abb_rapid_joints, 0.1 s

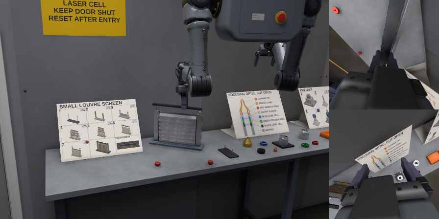R joints 0 -5 15 133 -17 -100 9, 455 -322 463, 52 -12 -85, -19 -98 3, 94. L joints -17 -1 -6 115 0 -100 68, 328 197 245, -2 -4 -100, 88 -47 0, 23. Torso joints 741. Base. Camera -1164 620 643, 95 -20 -26, -20 -98 2
T_ROB_R: MoveAbsJ [-0.4,-5.0,15.3,133.3,-16.7,-99.9,9.4], vmax, fine, tool0;
T_ROB_R: g_MoveTo 94.0;
T_ROB_L: MoveAbsJ [-16.7,-0.7,-5.9,115.2,-0.4,-99.6,68.0], vmax, fine, tool0;
T_ROB_L: g_MoveTo 23.4;
Set_torso [740.6];
Set_base [0.0,0.0,0.0];

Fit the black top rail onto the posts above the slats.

T_ROB_R: MoveAbsJ [-0.3,-4.9,15.3,133.2,-16.7,-99.9,9.4], vmax, fine, tool0;
T_ROB_L: MoveAbsJ [-15.1,-0.5,-6.7,113.9,-0.2,-99.7,68.8], vmax, fine, tool0;
T_ROB_L: g_MoveTo 12.1;
Set_base [-0.1,0.0,0.0];
